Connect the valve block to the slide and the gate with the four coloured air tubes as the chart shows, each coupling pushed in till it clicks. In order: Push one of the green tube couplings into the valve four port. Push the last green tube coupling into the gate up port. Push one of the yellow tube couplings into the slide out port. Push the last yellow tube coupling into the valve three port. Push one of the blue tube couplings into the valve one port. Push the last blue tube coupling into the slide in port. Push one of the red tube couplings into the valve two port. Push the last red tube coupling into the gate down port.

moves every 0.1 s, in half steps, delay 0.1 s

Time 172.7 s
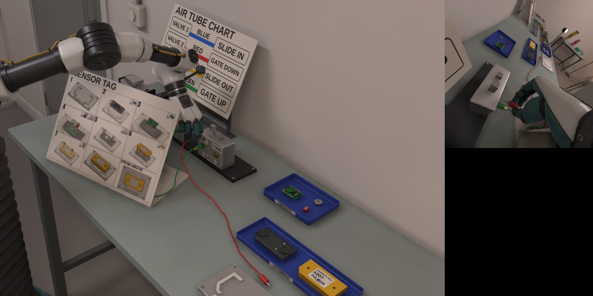C533 R483733608503600501557499418007t514534625i523556626m506555625r490543556l478541551e426646571

R470494531
hold
R496496499
R498496498
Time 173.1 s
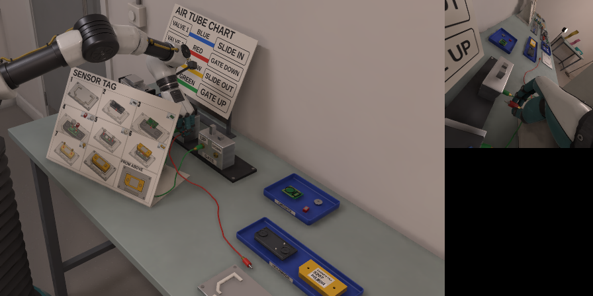C533 R478732614502600501557499418007t514534625i523556626m506555625r490543556l478541551e423643578

hold
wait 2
R500496498
hold
hold
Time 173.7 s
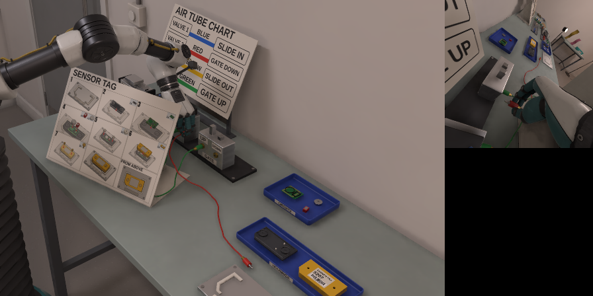C533 R478732614502600501557499418007t514534625i523556626m506555625r490543556l478541551e423643578

hold
Rt504519493m499490495
R499496492 B501501501
R501496482500502500500 B503503503
